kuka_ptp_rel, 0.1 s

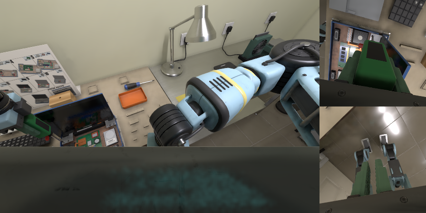R joints 100 13 -103 132 -100 81 -61, 226 -23 972, 1 0 -100, 0 -100 0, 11. L joints 123 93 -117 125 -94 86 -31, 308 447 1010, 1 0 -100, 90 44 1, 42. Torso joints 504. Base. Head 0 54. Camera 104 -1 1419, 58 0 -81, 0 -100 0

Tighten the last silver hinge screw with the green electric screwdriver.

R: PTP_REL {A1 0.02, A2 0.01, A3 0.01, A4 0.06, A5 -0.01, A6 0.02, A7 0.05}
L: PTP_REL {A1 0.03, A2 0.04, A3 0.03, A4 0.06, A5 0.00, A6 0.04, A7 0.02}
L: GRIP(31.9)
